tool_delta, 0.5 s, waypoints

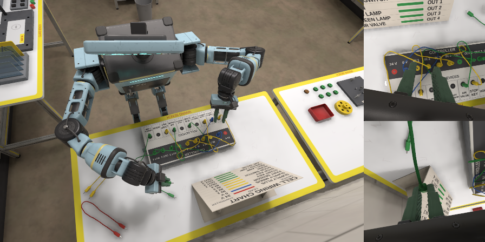R -7 879 152, 56 83 0, -4 3 100, 12. L 227 774 420, -2 90 -43, -100 0 4, 28. Base. Camera 1056, 6 88 46, 100 -7 0

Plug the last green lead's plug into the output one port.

R483543475489526473488 L500500500 B500500500
